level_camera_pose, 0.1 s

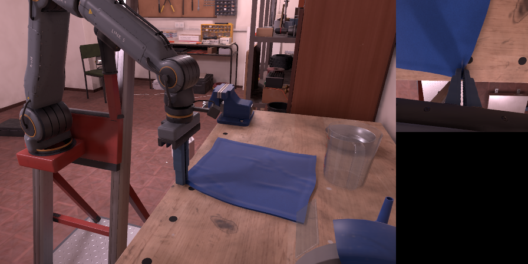R -44 406 624, 0 100 0, -43 0 -90, 5. Camera 1301, 0 40 92, 100 1 0
R489601406500600500457500410005

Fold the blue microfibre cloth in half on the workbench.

R489600406500600500457500410007
